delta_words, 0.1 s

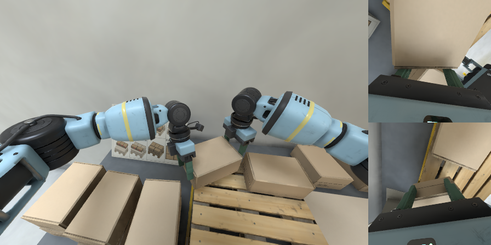R 197 399 361, 3 100 1, 39 0 -92, 70. L 4 413 271, 13 94 -30, 38 -33 -86, 71. Base. Camera 615, 0 60 80, 100 0 0

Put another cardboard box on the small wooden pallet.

R left 7 down 7 near 16 cw 7 tipleft 1 open 1 L right 3 down 6 away 20 cw 9 close 1 B500500500
